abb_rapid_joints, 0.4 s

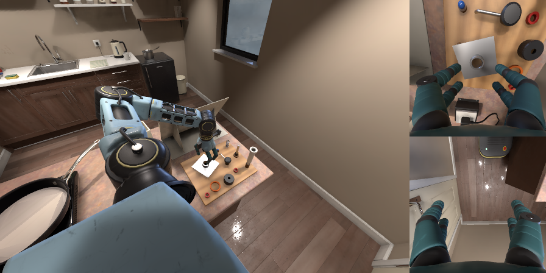R joints -31 147 32 94 -44 77 120, 485 -240 1284, 0 0 -100, 0 100 0, 112, tips 19 -66 131, 19 66 131, -19 66 131, -19 -66 131. L joints 82 99 -106 121 78 -69 122, 323 423 1022, -1 0 -100, 15 -99 0, 57, tips 19 37 130, 19 -36 131, -19 -36 131, -19 36 131. Torso joints 875. Base. Head 58 45. Camera 97 70 1578, 37 60 -71, 85 -53 0
T_ROB_R: MoveAbsJ [-30.7,146.8,32.2,94.0,-43.5,76.7,119.9], vmax, fine, tool0;
T_ROB_R: g_MoveTo 111.7;
T_ROB_R: Set_thumb [18.6,-65.8,131.2];
T_ROB_R: Set_index [18.6,65.7,131.2];
T_ROB_R: Set_middle [-18.6,65.7,131.2];
T_ROB_R: Set_ring [-18.6,-65.7,131.2];
T_ROB_L: MoveAbsJ [82.2,98.9,-106.2,120.9,78.4,-69.2,122.4], vmax, fine, tool0;
T_ROB_L: g_MoveTo 57.0;
T_ROB_L: Set_thumb [18.6,37.2,130.4];
T_ROB_L: Set_index [18.6,-36.0,130.8];
T_ROB_L: Set_middle [-18.6,-36.0,130.8];
T_ROB_L: Set_ring [-18.6,36.1,130.8];
Set_torso [875.4];
Set_base [0.0,0.0,0.0];
Set_head [57.9,44.9];

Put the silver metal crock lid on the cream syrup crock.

T_ROB_R: MoveAbsJ [-30.7,146.8,32.2,94.0,-43.5,76.7,119.8], vmax, fine, tool0;
T_ROB_L: MoveAbsJ [80.6,97.8,-107.7,119.6,77.3,-66.0,121.1], vmax, fine, tool0;
T_ROB_L: g_MoveTo 57.3;
T_ROB_L: Set_thumb [18.6,37.0,131.6];
T_ROB_L: Set_index [18.6,-36.7,131.0];
T_ROB_L: Set_middle [-18.6,-36.7,131.0];
T_ROB_L: Set_ring [-18.6,36.8,131.0];
Set_head [57.8,44.9];
